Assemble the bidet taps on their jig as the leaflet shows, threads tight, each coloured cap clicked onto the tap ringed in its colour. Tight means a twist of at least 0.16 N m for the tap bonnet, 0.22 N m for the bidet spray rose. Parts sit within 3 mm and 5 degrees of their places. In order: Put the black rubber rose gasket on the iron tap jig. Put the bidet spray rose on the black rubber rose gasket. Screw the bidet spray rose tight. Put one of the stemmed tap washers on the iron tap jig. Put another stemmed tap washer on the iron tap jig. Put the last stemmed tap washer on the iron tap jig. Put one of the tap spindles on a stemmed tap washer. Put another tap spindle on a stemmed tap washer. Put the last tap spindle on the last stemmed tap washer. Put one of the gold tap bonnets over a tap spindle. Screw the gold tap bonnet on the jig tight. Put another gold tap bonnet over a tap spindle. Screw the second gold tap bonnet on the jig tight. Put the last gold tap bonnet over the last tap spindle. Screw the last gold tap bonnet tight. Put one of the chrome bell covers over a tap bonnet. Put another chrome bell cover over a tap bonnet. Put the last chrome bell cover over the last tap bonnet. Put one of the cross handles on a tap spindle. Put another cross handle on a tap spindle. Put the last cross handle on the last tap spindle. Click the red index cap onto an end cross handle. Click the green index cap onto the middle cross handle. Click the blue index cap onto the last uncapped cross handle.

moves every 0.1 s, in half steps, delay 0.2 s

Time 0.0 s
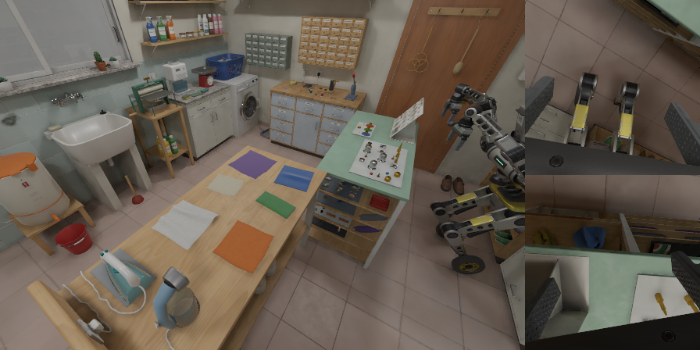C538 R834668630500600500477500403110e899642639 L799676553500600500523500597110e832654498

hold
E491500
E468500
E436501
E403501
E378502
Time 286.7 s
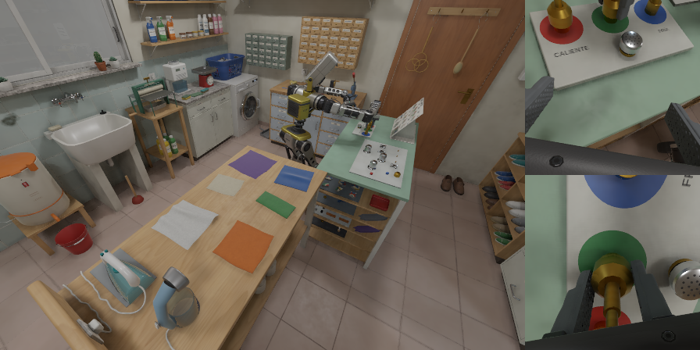C538 R743726713500600500402500519037e701673654 L717711755534563430410500456110e627670809

hold
hold
R498498500500482500500
R500498500500452500500
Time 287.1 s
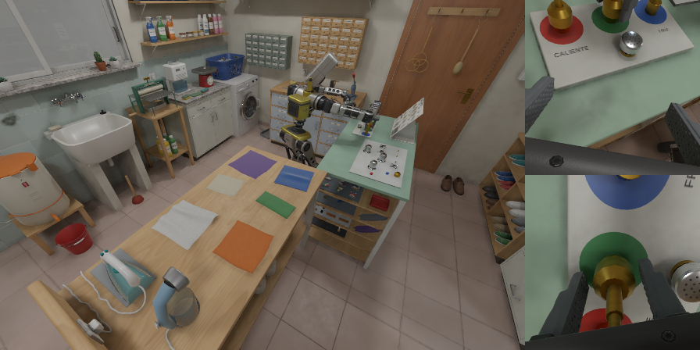C538 R743727713500600500402500520051e701673654 L717711755534563430410500456110e628670809

R500500500500426500500
R500500500500408500500
R500500500500400500500
R500498500500398500500
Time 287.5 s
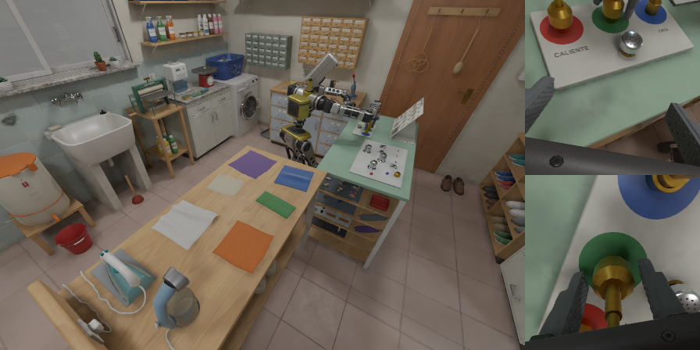C538 R743726713500600500405500469051e701673654 L717711755534563430410500456110e627670809

R500498500500398500500
R500500500500398500500
R500500500500398500500
R500500500500398500500
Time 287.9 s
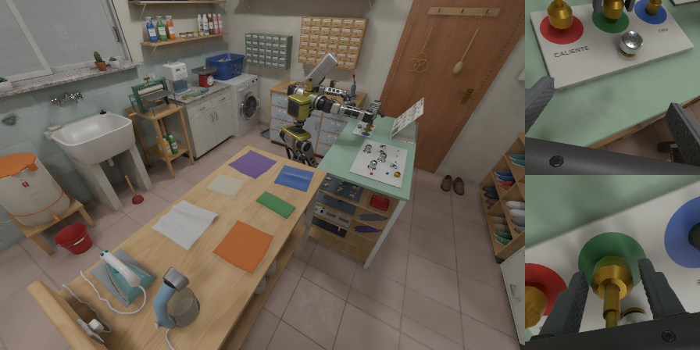C538 R743726713500600500453500412051e701672654 L717711755534563430410500456110e628670809

R500500500500398500500
R500500500500400500500
R500500500500400500500
R500498500500398500500
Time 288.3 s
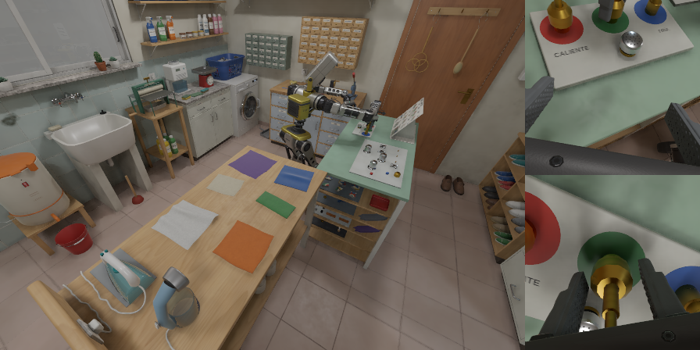C538 R743726713500600500528500404051e701672654 L717711755534563430410500456110e627670809

R500498500500398500500e502490500
R500498500500398500500
R500500502500398500500
R500500502500398500500
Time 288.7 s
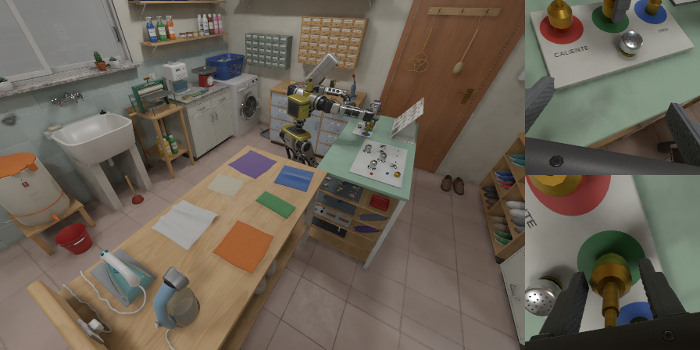C538 R743726713500600500582500442051e701671654 L717712755534563430410500456110e628670809

R500500500500404500500
R500500500500414500500
R500500500500438500500
R500500500500472500500
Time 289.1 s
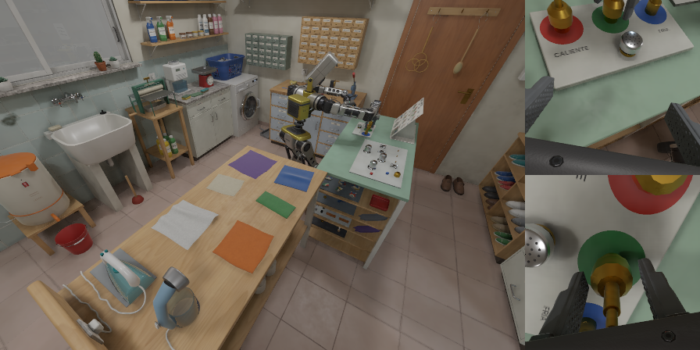C538 R743726713500600500598500520051e701670654 L717711755534563430410500456110e627670809

hold
hold
R500500500500500500496
hold
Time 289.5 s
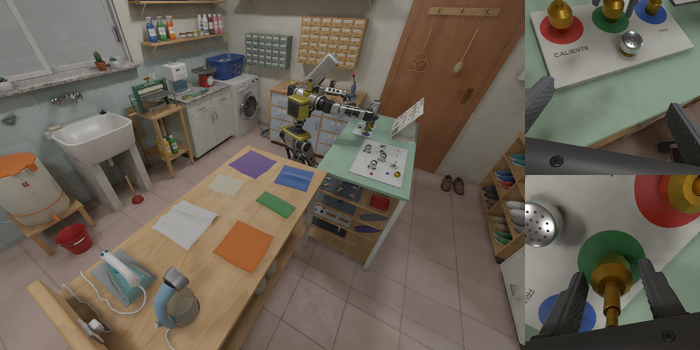C538 R743726713500600500595500532051e701670654 L717711755534563430410500456110e627670809

R500500500500500500496
hold
R500500500500500500496
hold
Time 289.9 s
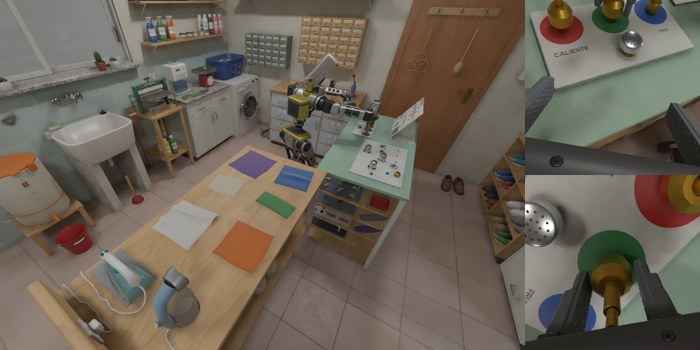C538 R743726713500600500595500532043e701670654 L717711755534563430410500456110e627670809

R500500500500500500496
hold
R502500500500502500496
hold
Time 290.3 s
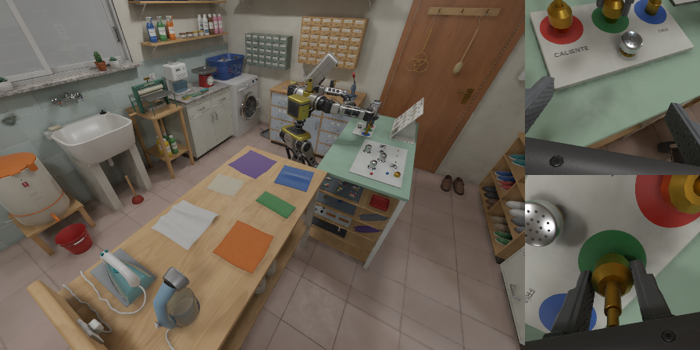C538 R743726713500600500595500533037e701670654 L717711755534563430410500456110e627670809

R502500500500510500500
R502500500500530500500
R502500500500554500500
R502500500500578500500
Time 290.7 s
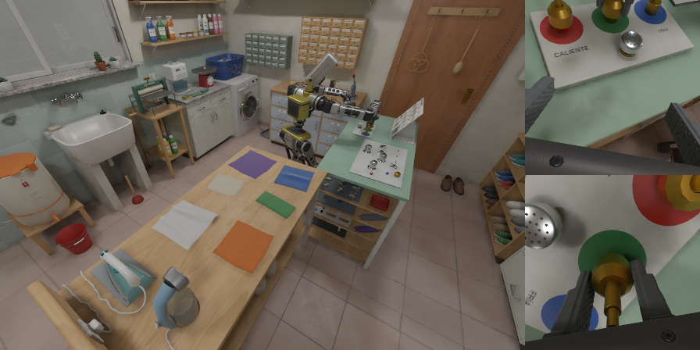C538 R743726713500600500597500522037e701670654 L717711755534563430410500456110e627670809

R502502500500592500500
R502502500500598500500
R502502500500598500500
R502502500500598500500e500496500
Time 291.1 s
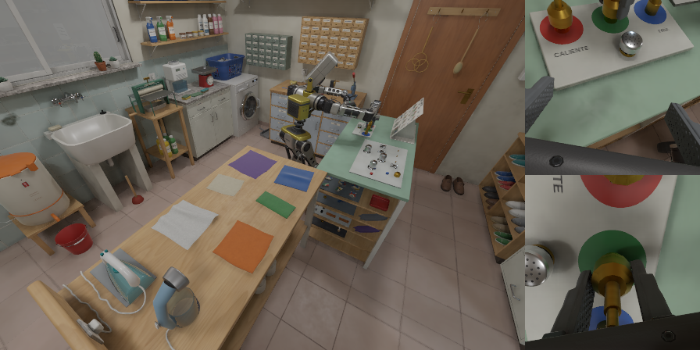C538 R743726713500600500591500460037e701671654 L716711755534563430410500456110e627670809

R502502500500596500500
R502502500500596498500
R502502500500598498500
R502502500500598500500
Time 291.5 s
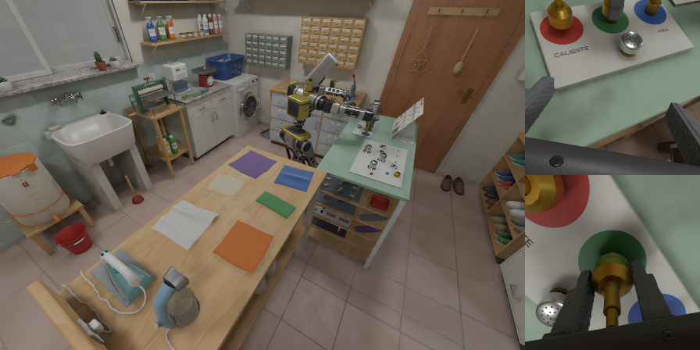C538 R742726713500600500542500409037e701671654 L717711755534563430410500456110e627670809

R502502500500598500500
R502502500500598498500
R502502500500596498500
R502502500500596500500
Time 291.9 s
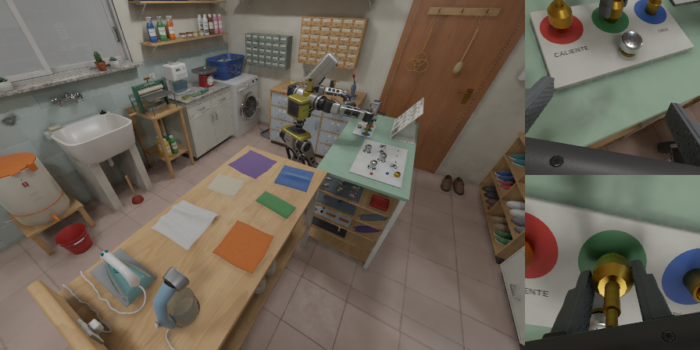C538 R742726713500600500479500402037e701672654 L717711755534563430410500456110e627670809

R502502500500586500500
R501502498500568500500
R501502498500544500500
R501502498500520500500
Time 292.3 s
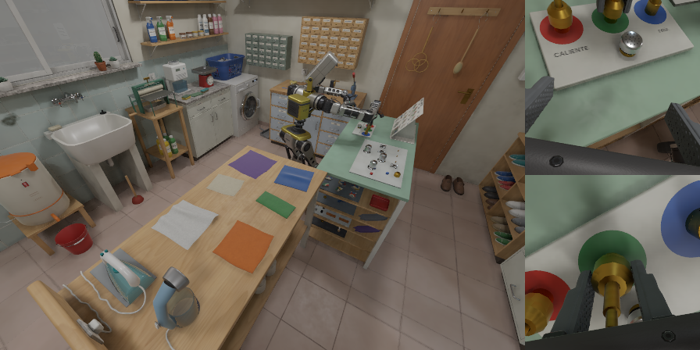C538 R743726713500600500421500439037e701673654 L717711755534563430410500456110e627670809

hold
hold
R501502498500518500500
R501502498500536500500
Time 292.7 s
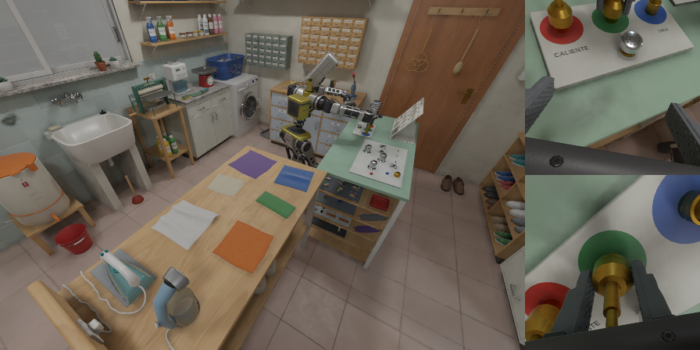C538 R743726713500600500416500445037e701673654 L717711755534563430410500456110e627670809

R501502498500542500500
R502502500500540500506e502494500
R500502500500524500500
R500500502500510500506
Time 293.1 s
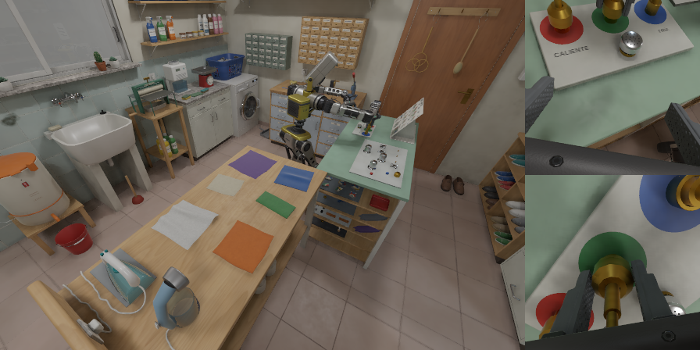C538 R743726713500600500406500466038e701673654 L717711755534563430410500456110e628670809

hold
hold
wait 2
R500500500500500500490
hold
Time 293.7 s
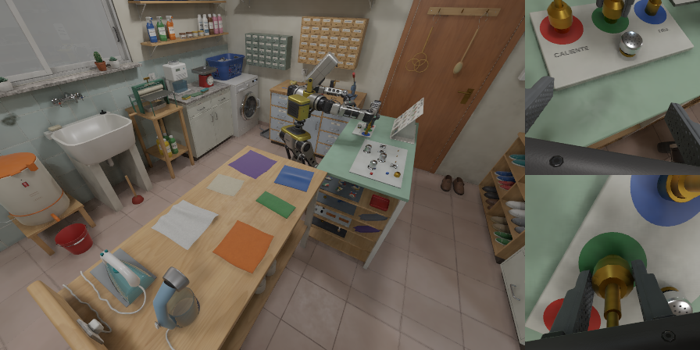C538 R743726713500600500404500473038e701672654 L717711755534563430410500456110e627670809

R500500502500502500500
R500502502500504500500
R500502502500506500500
R500502502500506500500
R500502502500506500500
